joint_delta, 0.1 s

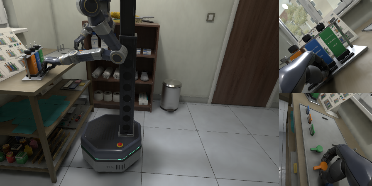R joints 90 59 -76 52 95 -78 -90, 375 -555 792, 0 0 -100, 73 68 0, 24, tips 15 26 124, 24 65 126, 6 65 126, -10 40 66, -21 39 59. L joints 27 -29 -43 98 -91 -15 75, 430 48 789, 58 -2 -81, -81 2 -58, 0, tips 14 -48 122, 21 -55 126, 3 -51 126, -13 -47 122, -28 -49 109. Torso joints 576. Base. Camera -147 1175 1199, -5 -89 -45, -100 3 5

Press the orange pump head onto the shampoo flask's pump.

R499500500499500500501483t502518494i499493497m500492496r500500498l501500498 L503506501492503500501501t501499500i499505498m500503499r500500500l500500500 B500500500
